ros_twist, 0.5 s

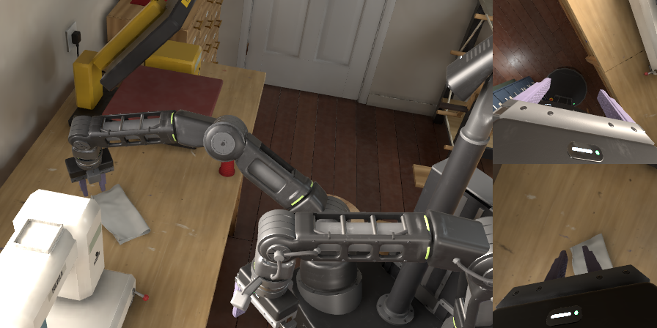R 407 -729 49, -15 -27 -95, -98 17 11, 36. L 389 -42 222, 0 0 -100, 0 -100 0, 110. Camera 857 376 1126, -52 -58 -63, -80 59 11

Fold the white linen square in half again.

right_twist: {linear: {x: -0.005, y: 0.054, z: 0.028}, angular: {x: 0.04, y: -0.13, z: -0.56}}
right_gripper: {position: 0.036}
left_twist: {linear: {x: 0.000, y: 0.000, z: 0.000}, angular: {x: 0.00, y: 0.00, z: 0.00}}
left_gripper: {position: 0.110}
